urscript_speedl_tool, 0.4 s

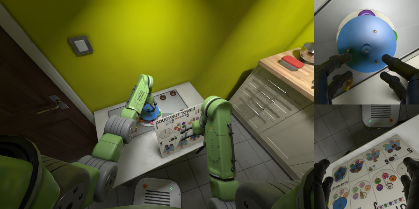R 198 598 227, 0 100 0, -100 0 8, 126, tips 18 -74 147, 18 74 147, -18 74 147, -18 -74 147. L -67 734 493, -1 100 0, 97 1 -24, 52, tips 18 34 147, 18 -34 146, -18 -34 146, -18 34 146. Base. Camera 879, 0 81 58, 100 0 0

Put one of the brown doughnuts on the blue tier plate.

speedl(in_tool([0.000, 0.000, 0.000, 0.00, 0.00, 0.00]), a=5) # right
rq_move(0) # right
set_thumb([0.000, 0.000, 0.000]) # right
set_index([0.000, 0.000, 0.000]) # right
set_middle([0.000, 0.000, 0.000]) # right
set_ring([0.000, 0.000, 0.000]) # right
speedl(in_tool([0.000, 0.001, -0.006, -0.01, 0.01, -0.07]), a=5) # left
rq_move(146) # left
set_thumb([0.000, 0.000, 0.000]) # left
set_index([0.000, 0.000, 0.000]) # left
set_middle([0.000, 0.000, 0.000]) # left
set_ring([0.000, 0.000, 0.000]) # left
set_base([0.000, 0.000, 0.000])
